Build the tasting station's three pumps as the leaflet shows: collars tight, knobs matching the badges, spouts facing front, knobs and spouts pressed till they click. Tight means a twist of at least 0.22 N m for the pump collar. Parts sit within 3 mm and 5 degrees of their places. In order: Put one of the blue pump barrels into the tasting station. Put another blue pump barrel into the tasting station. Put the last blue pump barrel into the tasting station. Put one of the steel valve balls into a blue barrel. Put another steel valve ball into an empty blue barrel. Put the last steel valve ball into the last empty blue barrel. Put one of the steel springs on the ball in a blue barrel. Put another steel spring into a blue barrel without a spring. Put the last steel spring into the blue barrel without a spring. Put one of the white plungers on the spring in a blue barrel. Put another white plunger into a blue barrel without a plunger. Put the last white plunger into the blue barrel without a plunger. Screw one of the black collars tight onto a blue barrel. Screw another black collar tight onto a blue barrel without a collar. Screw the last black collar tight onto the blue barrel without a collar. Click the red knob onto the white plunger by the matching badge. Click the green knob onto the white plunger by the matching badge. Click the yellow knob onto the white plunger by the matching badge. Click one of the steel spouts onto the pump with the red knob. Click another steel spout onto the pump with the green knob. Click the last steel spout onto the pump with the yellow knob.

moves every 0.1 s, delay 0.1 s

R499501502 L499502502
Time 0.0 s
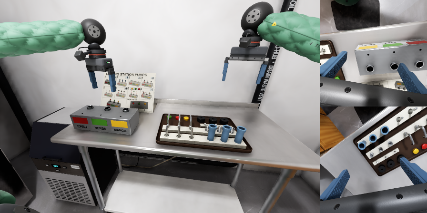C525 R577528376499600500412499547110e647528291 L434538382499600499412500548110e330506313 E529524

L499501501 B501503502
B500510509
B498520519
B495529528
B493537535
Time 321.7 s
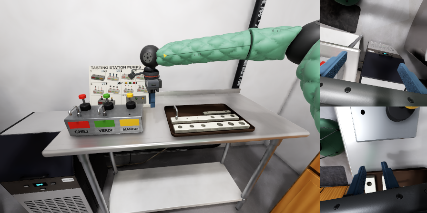C528 R486567384498600498473501596033e606498346 L358536318500600499401500489110e313503201 E494527

R528507509500481500500
R527507509500481500500
R526506509500482500500
R525505509500481500500e513513499
R522505509500481501500e511512499
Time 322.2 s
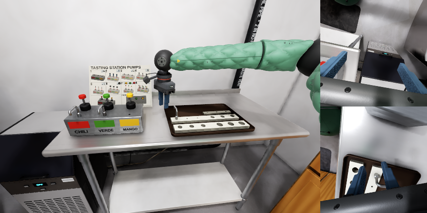C528 R502572390499600497438501578033e619508344 L358536318500600499401500489110e313504201 E494527

R520505510500481501500
R518505510500482500500
R518504509500482500500
R517504507500481500500
R514503506500481500500
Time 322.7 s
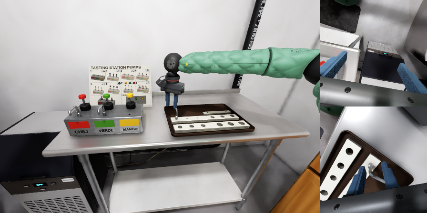C528 R511575395499600497416501554033e625514343 L358536318500600499401500489110e313504201 E494527

R512502506500482501500e502508502
R511502506499481501500e501507502
R509502505499481500500
R508501504500481500500
R506500503500482501500
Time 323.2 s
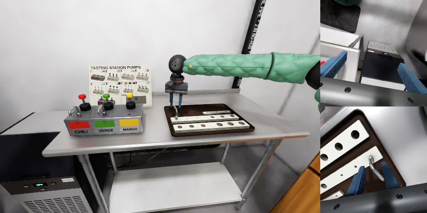C528 R517577399500600495402501520033e628518343 L358536318500600499401500489110e313504201 E494527

R505500502500482501500
R504500501500482501500
R503499500500486501500e497503503
R502499499500494500500
R501498499
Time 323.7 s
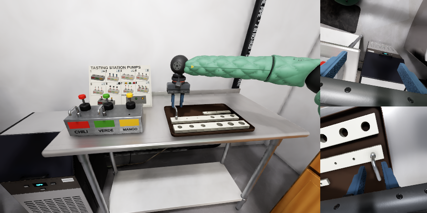C528 R519577400500600495401499490033e630521343 L358536318500600499401500489110e313504201 E494527

hold
hold
R502505499500495500500
R502511498500491500500
R501514498500494500500
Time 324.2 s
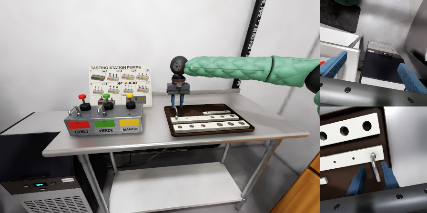C528 R519579400500600495401500484033e630521343 L358536318500600499401500489110e313504201 E494527

R501514499
R501513499
R501510499
R501506499
R501503499
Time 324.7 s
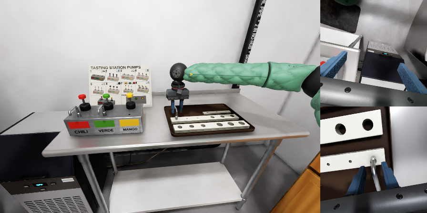C528 R519586400501600495402500481033e630525344 L358536318500600499401500489110e313504201 E494527

R501501499
hold
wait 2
R501499499500500500466
hold
hold
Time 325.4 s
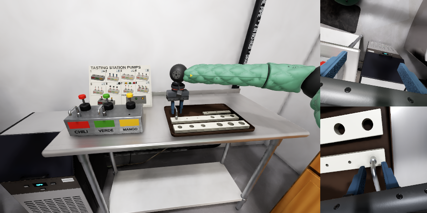C528 R519587400501600495402500481030e630526344 L358536318500600499401500489110e313504201 E494527

hold
hold
hold
R501492499
R501479499e496491500
R500475499501503500500e495488500
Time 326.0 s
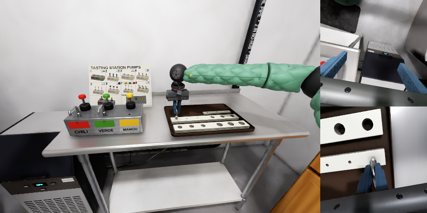C528 R519586400501600495402500481008e630526344 L358536318500600499401500489110e313504201 E494527

R499480499501510500500e494491501
R498487498500516500500e494494502
R497491498500517500500e493495503
R496493498500517499500e492495504
R494493497500518499500e491494504
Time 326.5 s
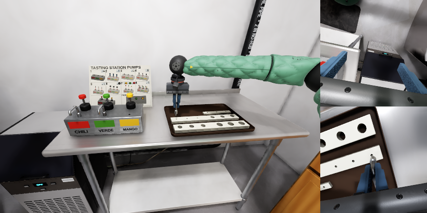C528 R518577399500600495400500501008e629520343 L358536318500600499401500489110e313504201 E494527

R493492496501518500500e491492503
R492491495501518500500e490494504
R491491494501518500500e489494505
R491492495500518500500e488493505
R490491495500518500500
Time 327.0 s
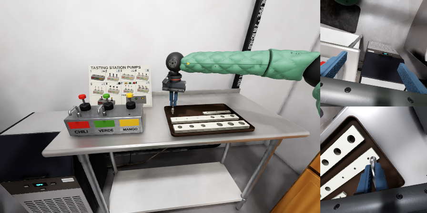C528 R512574397500600497407501536008e625515344 L358537318500600499401500489110e313504201 E494527

R489491494500519499500
R488491493501518499500
R487491493501518500500
R485491492500518500500
R484490492500519500500e482488505
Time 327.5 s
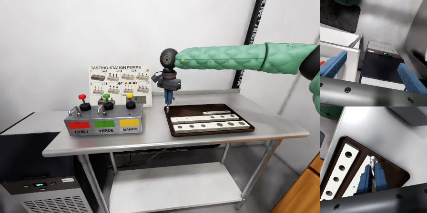C528 R505570394500600497425502566008e620510344 L358537318500600499401500489110e313504201 E494527

R484490492500519500500e482487504
R483490492501519500500e481488504
R482491491501519500500
R482490491500519500500
R482491492500518500500
